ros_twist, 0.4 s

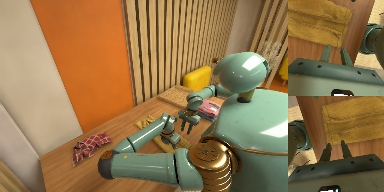R 352 -67 858, 1 26 -97, 100 2 1, 31. L 347 77 857, 0 -27 -96, -100 2 -1, 32. Base. Camera 37 504 1477, 67 -55 -50, -66 -75 -6

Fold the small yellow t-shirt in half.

right_twist: {linear: {x: -0.008, y: -0.001, z: -0.003}, angular: {x: 0.00, y: 0.01, z: -0.02}}
right_gripper: {position: 0.031}
left_twist: {linear: {x: 0.000, y: -0.001, z: 0.000}, angular: {x: 0.01, y: 0.02, z: 0.03}}
left_gripper: {position: 0.032}
cmd_vel: {linear: {x: 0.000, y: 0.000}, angular: {z: 0.000}}
